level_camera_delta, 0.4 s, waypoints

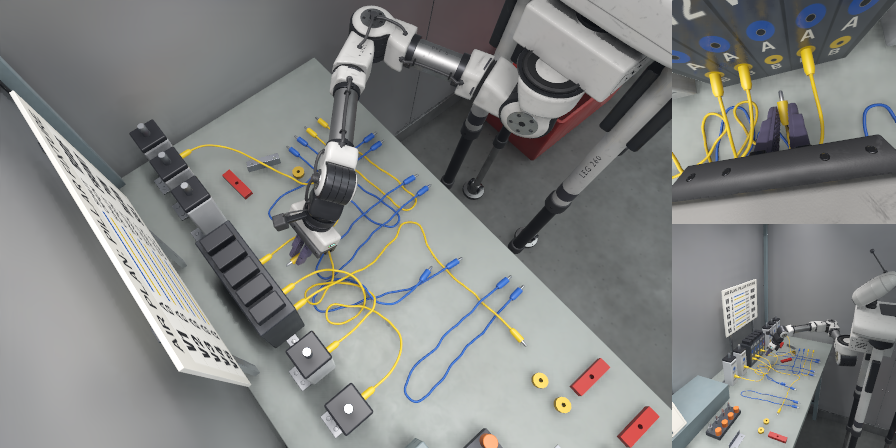R -112 894 305, -39 87 -30, -61 0 79, 12. Base. Camera 1846, -3 92 39, 100 3 0

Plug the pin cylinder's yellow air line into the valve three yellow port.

R496503498500500500488 B500500500
